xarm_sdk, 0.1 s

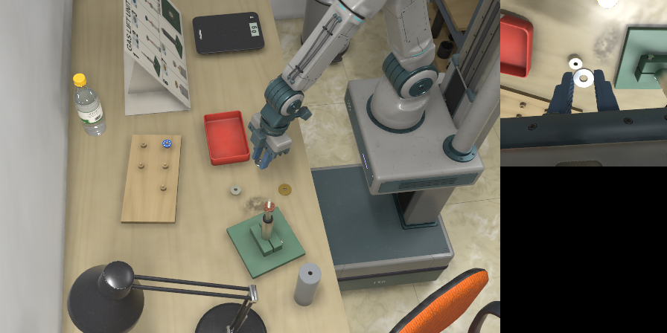R 470 165 137, 22 9 -97, -43 90 -1, 24. Camera 625 968 1341, -9 -54 -83, -99 13 2
arm.set_servo_cartesian([470.5, 165.0, 136.6, -179.2, 13.4, -154.3])
arm.set_gripper_position(186)

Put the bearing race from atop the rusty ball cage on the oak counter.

arm.set_servo_cartesian([467.5, 157.0, 87.1, -179.7, 5.1, -156.9])
arm.set_gripper_position(0)
